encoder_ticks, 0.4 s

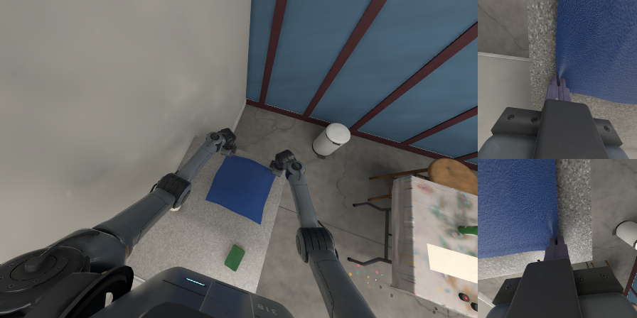R joints 26 -2 -19 50 -25 -74 -43, 528 -108 165, 0 0 -100, 99 -11 0, 4. L joints 31 3 -14 42 -28 -70 -59, 559 180 165, 0 0 -100, -99 11 0, 4. Torso joints 786. Base. Head 17 69. Camera 214 16 1053, 35 10 -93, 29 -96 0
2344,2029,1835,2615,1768,1208,1563,4,2404,2078,1890,2527,1725,1251,1380,4,786,0,0,2048,2239,2830

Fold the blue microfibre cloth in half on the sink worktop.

2311,2032,1852,2693,1745,1160,1577,0,2366,2082,1916,2617,1687,1197,1405,0,786,0,0,2048,2239,2830
